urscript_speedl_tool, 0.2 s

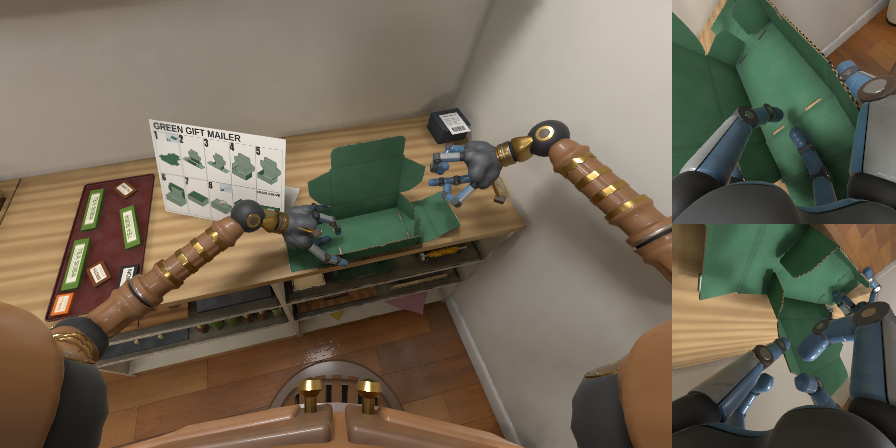R 287 659 570, -71 69 14, -70 -71 -3, 15, tips 0 0 179, 35 0 133, 0 34 132, -34 0 132. L -10 781 463, 74 65 20, 27 -2 -96, 168, tips 0 102 180, 14 0 179, 11 -86 184, -27 -2 175. Base. Head 1 57. Camera 824, 0 84 54, 100 0 0

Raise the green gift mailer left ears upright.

speedl(in_tool([-0.024, 0.106, 0.105, -0.07, -0.16, -0.18]), a=5) # right
rq_move(236) # right
set_thumb([0.000, 0.000, 0.000]) # right
set_index([0.000, 0.000, 0.000]) # right
set_middle([0.000, 0.000, 0.000]) # right
set_ring([0.000, 0.000, 0.000]) # right
speedl(in_tool([-0.001, 0.000, -0.001, 0.00, 0.00, 0.00]), a=5) # left
rq_move(40) # left
set_thumb([0.000, 0.000, 0.000]) # left
set_index([0.000, 0.000, 0.000]) # left
set_middle([0.000, 0.000, 0.000]) # left
set_ring([0.000, 0.000, 0.000]) # left
set_base([0.000, 0.000, 0.00])
set_head([0.00, 0.00])
